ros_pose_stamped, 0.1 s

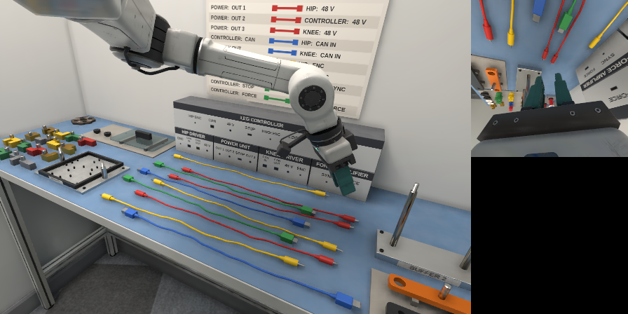R 767 -194 115, 25 -42 -87, 85 52 0, 24. Base. Camera 218 -197 407, 81 39 -44, 46 -89 4
pose: {position: {x: 0.7671, y: -0.1939, z: 0.1147}, orientation: {x: 0.473, y: 0.845, z: -0.123, w: 0.219}}
gripper: {position: 0.0239}
base: {forward: 0.0000, left: 0.0000, turn_left: 0.000}

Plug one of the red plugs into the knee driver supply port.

pose: {position: {x: 0.7793, y: -0.2009, z: 0.1023}, orientation: {x: 0.540, y: 0.802, z: -0.143, w: 0.212}}
base: {forward: 0.0001, left: 0.0000, turn_left: 0.000}
